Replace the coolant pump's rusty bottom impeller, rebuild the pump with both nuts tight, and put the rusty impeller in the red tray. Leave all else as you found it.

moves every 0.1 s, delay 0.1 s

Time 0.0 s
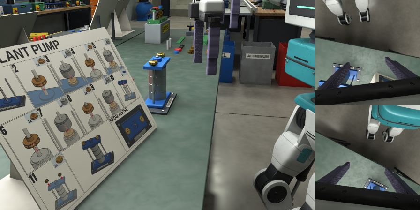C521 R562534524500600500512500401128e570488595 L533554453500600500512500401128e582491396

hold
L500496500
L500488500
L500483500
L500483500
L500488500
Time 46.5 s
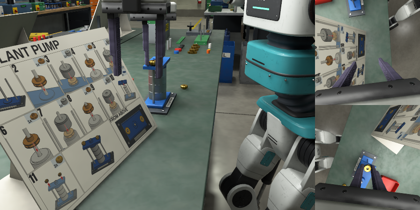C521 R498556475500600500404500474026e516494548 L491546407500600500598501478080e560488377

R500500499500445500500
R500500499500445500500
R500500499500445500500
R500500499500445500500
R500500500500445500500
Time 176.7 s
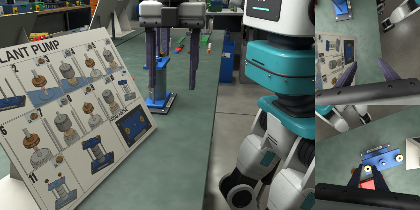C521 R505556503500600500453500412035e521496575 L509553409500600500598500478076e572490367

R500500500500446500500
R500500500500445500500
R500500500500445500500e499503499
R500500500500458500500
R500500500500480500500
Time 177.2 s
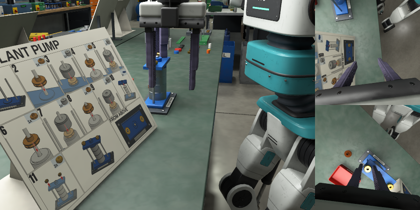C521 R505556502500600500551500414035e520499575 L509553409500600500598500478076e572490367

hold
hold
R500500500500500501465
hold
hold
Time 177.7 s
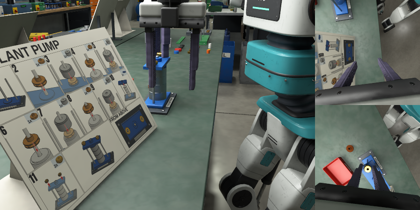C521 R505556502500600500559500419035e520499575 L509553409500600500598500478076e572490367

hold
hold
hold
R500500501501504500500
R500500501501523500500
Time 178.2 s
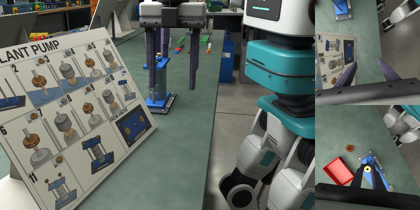C521 R505556502500600500557500418026e520499575 L509553409500600500598500478076e572490367

R500500501500544500500
R499500501500553500500
R499500501500555499500e502492500
R499500501500556499500
R499500501500555500500
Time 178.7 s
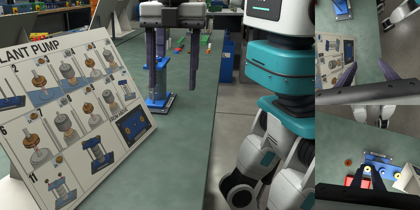C521 R505556502500600500467500406026e521496575 L509553409500600500598500478076e572490367

R499500501500555500500
R499500501500556500500e502491500
R500500501500555500500
R500500501500555500500
R500500502500555499500
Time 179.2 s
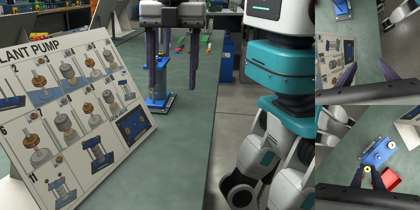C521 R505556502500600500402500481026e522492575 L509553409500600500598500478076e572490367

R500500502500555499500e503491500
R500500502500556499500
R500500502500555499500
R500500501500555499500
R500500501500555499500e503490498
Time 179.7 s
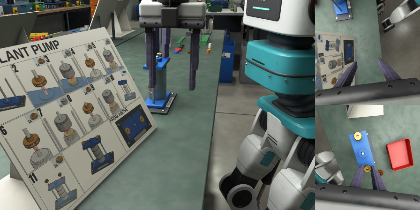C521 R504556502500600500434500575026e523488575 L509553409500600500598500478076e572490367

R501500501500555499500
R501500501500555499500
R501500501500556499500
R501500501500556499500e504489498
R501500501500555500500
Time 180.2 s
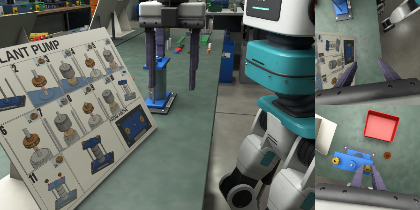C521 R504556502500600500532500595026e525483575 L509553409500600500598500478076e572490367

R501500501500555500500
R501500501500555499500
R500500500500551500500
R500500500500532500500
hold
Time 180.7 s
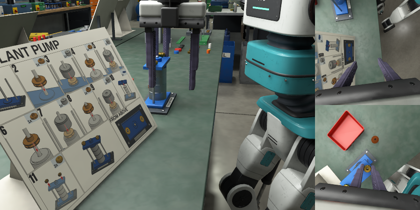C521 R505556502500600500594500534026e527479574 L509553409500600500598500478076e572490367

R500500500500502500500
hold
hold
R500500500500499500515
R500500500500499500509e501497498
R500500500500500500500
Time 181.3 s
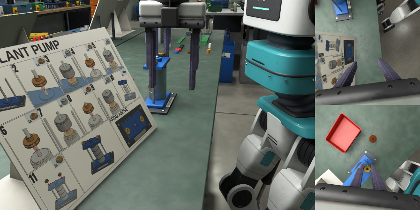C521 R505556502500600500594500533026e527478573 L509553409500600500598500478076e572490367

hold
hold
hold
R500500500500496500500
R500500500500477500500
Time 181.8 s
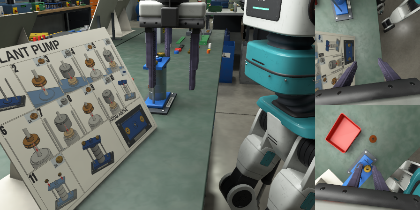C521 R505556502500600500594500533035e527478573 L509553409500600500598500478076e572490367

R500500500500456500500
R500500500500447500500
R500500500500446500500
R500500500500446500500e497508502
R500500500500445500500
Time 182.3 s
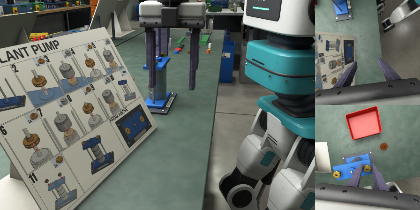C521 R505556502500600500537500593035e525483575 L509553409500600500598500478076e572490367

R500500500500445500500
R500500500500445500500
R500500501500445501500
R500500500500446500500e498507502
R500500500500446500500
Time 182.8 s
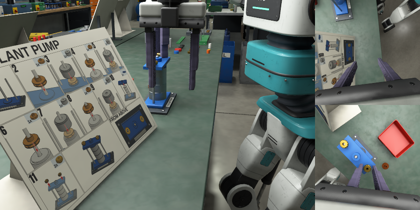C521 R505556502500600500438500578035e523489575 L509553409500600500598500478076e572490367

R500501500500445500500
R500501500500445500500e498507501
R500500500500445500500
R500499500500445500500
R500500500500446500500
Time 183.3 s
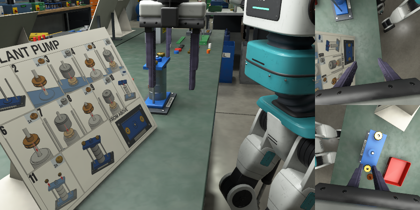C521 R505556502500600500401500485035e522493576 L509553409500600500598500478076e572490367

R500501500500446500500e499505500
R500500500500445500500
R500500500500445500500
R500500500500445500500
R500500500500445500500
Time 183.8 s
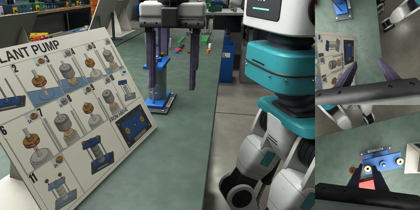C521 R505556502500600500463500407035e521497576 L509553409500600500598500478076e572490367

R500500500500446500500e499502499
R500500500500446500500
R500500500500445501500
R500501500500445501500
R500500500500449500500
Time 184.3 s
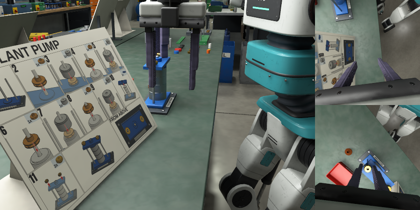C521 R505556502500600500561500421035e520500575 L509553409500600500598500478076e572490367

R500500500500469500500
R500500500501489500500
hold
hold
R500500500500501500465
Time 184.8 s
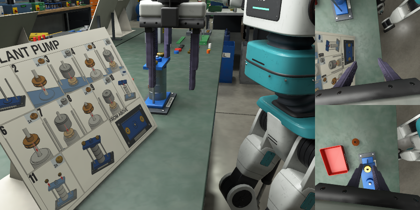C521 R505556502500600501587500450035e520501575 L509553409500600500598500478076e572490367

hold
hold
hold
hold
hold
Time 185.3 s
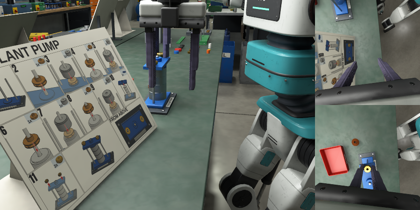C521 R505556502500600500587500450026e520501575 L509553409500600500598500478076e572490367

R500500500500504501500
R500500500500523501500
R500500500500544500500e502493502
R499500500500553500500
R499500500500554500500
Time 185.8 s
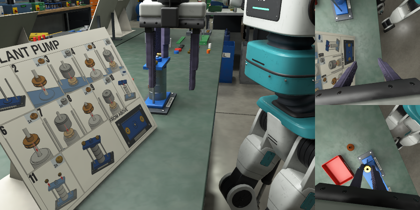C521 R505556502500600500547500412026e520499575 L509553409500600500598500478076e572490367

R499500501500555500500
R499500501500555500500e502492501
R499500501500555500500
R499500501500555500500
R499500501500555500500
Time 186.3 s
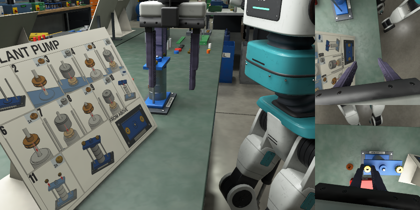C521 R505556502500600500448500415026e521496575 L509553409500600500598500478076e572490367

R499500501500555500500e502493500
R499500501500555500500
R500500502500554500500
R500500502500554500500e503491501
R500500502500555500500
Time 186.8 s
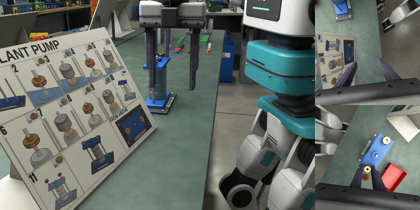C521 R505556502500600500400500502026e522492575 L509553409500600500598500478076e572490367

R500500502500555499500
R500500502500555499500
R500500502500555499500e503490499
R500500502500555500500
R501500501500555500500
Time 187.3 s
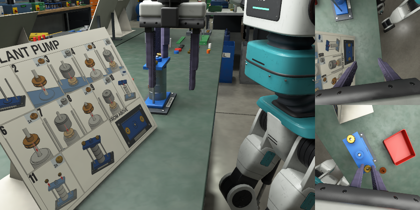C521 R504556502500600500452500587026e523487575 L509553409500600500598500478076e572490367

R501500501500555499500
R501500501500555499500
R501500501500554499500e504489498
R501500501500554500500
R501500501500555500500
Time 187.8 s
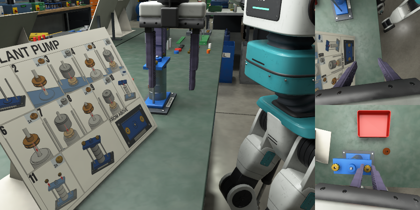C521 R504556502500600500551500586026e525482575 L509553409500600500598500478076e572490367

R501500501500555500500
R501500500500551499500
R500500500500531499500e503492497
R500500500500511500500
hold
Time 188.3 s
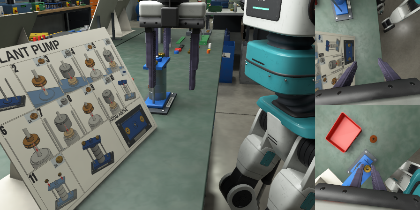C521 R505556502500600500594500533026e527478573 L509553409500600500598500478076e572490367

hold
R500500500500500500515
R500500500500500500509
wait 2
R500500500500496500500
R500500500500476500500
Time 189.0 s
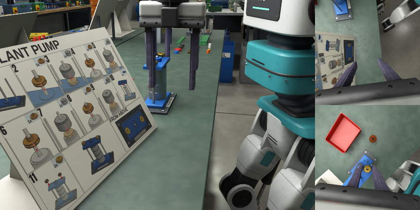C521 R505556502500600500594500533035e527478574 L509553409500600500598500478076e572490367

R500500500500456500500
R500500500500447500500
R500500500500446500500
R500500500500445500500
R500500500500445500500e497508501
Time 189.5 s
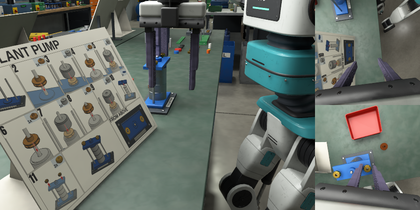C521 R505556502500600500537500593035e524485575 L509553409500600500598500478076e572490367

R500500500500445501500
R500500500500446501500
R500500500500446500500
R500501500500445500500e498507501
R500500500500445500500
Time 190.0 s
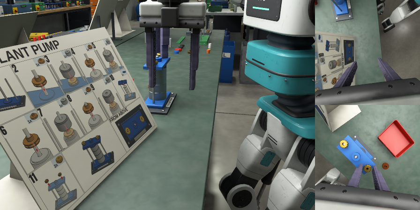C521 R505556502500600500438500578035e523489575 L509553409500600500598500478076e572490367

R500500500500445500500
R500500500500446500500
R500500500500446500500e498506500
R500500500500445500500
R500500500500445500500
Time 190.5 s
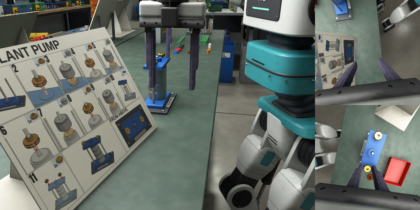C521 R505556502500600500401500486035e522493576 L509553409500600500598500478076e572490367

R500501500500445500500
R500500500500445500500e499504500
R500500500500446500500
R500500500500446500500
R500500500500445500500
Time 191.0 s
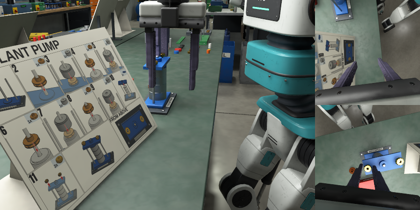C521 R505556502500600500462500407035e521497576 L509553409500600500598500478076e572490367

R500500500500445501500
R500500500500445501500e499503499
R500500500500445500500
R500500500501446500500
R500501500501449500500
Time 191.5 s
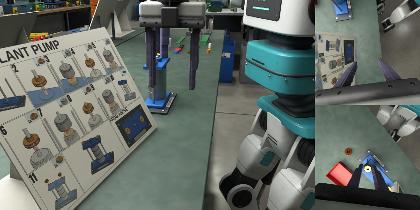C521 R505556502500600500561500421035e520500575 L509553409500600500598500478076e572490367

R500500500500468500500
hold
hold
hold
R500500500500500500465
hold
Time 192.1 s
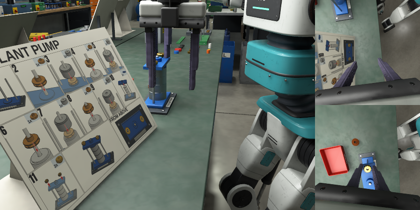C521 R505556502500600500587500450035e520501575 L509553409500600500598500478076e572490367

hold
hold
R500500500500504500500
R500500500500523500500
R500500500500544500500e502493502
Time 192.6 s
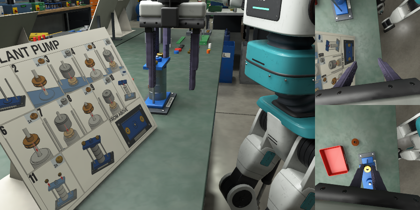C521 R505556502500600500583500444026e520501575 L509553409500600500598500478076e572490367

R499500500500553500500
R499500500500555500500
R499500501500555500500
R499500501500555500500e502492501
R499500501500555500500
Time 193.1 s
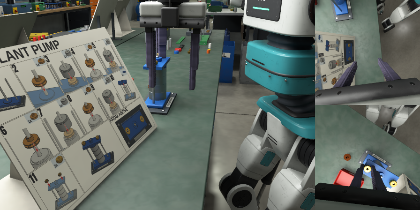C521 R505557502500600500497500400026e521497575 L509553409500600500598500478076e572490367

R499500501500555500500
R499500501500555500500
R499500501500555500500e502492500
R499500501500554500500
R500500502500554500500
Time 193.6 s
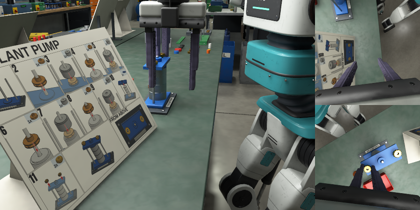C521 R505557502500600500412500452026e521494575 L509553409500600500598500478076e572490367

R500500502500555499500
R500500502500555499500e503491500
R500500502500555500500
R500500502500555499500
R500500502500555499500
